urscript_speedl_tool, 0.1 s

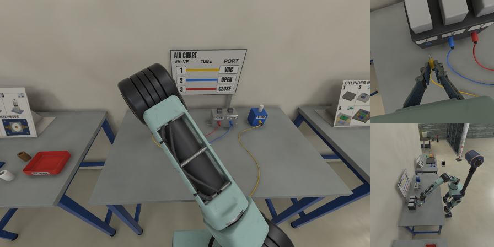R -183 607 608, -2 94 33, 100 0 6, 14. Base. Head -2 43. Camera 686, 0 68 73, 100 0 0

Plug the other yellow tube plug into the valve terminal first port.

speedl(in_tool([0.078, -0.018, 0.074, -0.02, -0.01, -0.02]), a=5)
rq_move(255)
set_base([0.000, 0.000, 0.00])
set_head([0.00, 0.00])
